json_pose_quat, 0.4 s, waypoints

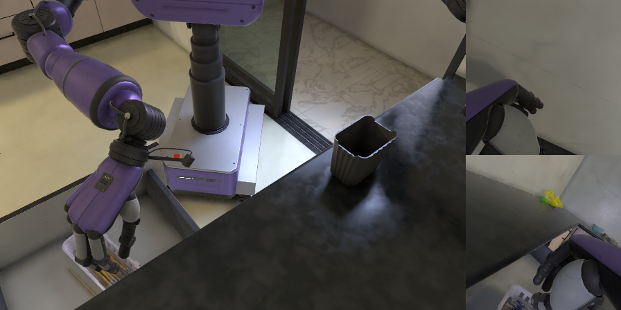R 1063 -18 158, 24 -1 -97, 87 -45 22, 16, tips 26 61 217, 42 103 219, 11 103 219, -17 71 111, -37 68 103. L 799 835 472, 85 -25 -46, -32 -95 -7, 168, tips 26 19 216, 37 -182 218, 7 -183 219, -22 -184 213, -49 -181 180. Camera 1428 314 970, -67 -9 -74, -13 99 0
{"right": {"position": [1.063, -0.018, 0.158], "rotation": [0.066, 0.845, 0.522, 0.101], "gripper": 0.016, "thumb": [0.026, 0.061, 0.217], "index": [0.042, 0.103, 0.219], "middle": [0.011, 0.103, 0.219], "ring": [-0.017, 0.071, 0.111], "little": [-0.037, 0.068, 0.103]}, "left": {"position": [0.799, 0.835, 0.472], "rotation": [0.055, 0.841, -0.156, 0.515], "gripper": 0.168, "thumb": [0.026, 0.019, 0.216], "index": [0.037, -0.182, 0.218], "middle": [0.007, -0.183, 0.219], "ring": [-0.022, -0.184, 0.213], "little": [-0.049, -0.181, 0.180]}}

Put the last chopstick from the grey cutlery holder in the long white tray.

{"right": {"position": [1.034, -0.040, 0.230], "rotation": [0.063, 0.845, 0.522, 0.093], "thumb": [0.026, 0.061, 0.218], "index": [0.042, 0.104, 0.219], "ring": [-0.017, 0.071, 0.115], "little": [-0.037, 0.069, 0.104]}, "left": {"position": [0.800, 0.835, 0.471], "rotation": [0.053, 0.841, -0.156, 0.516], "thumb": [0.026, 0.018, 0.216]}}
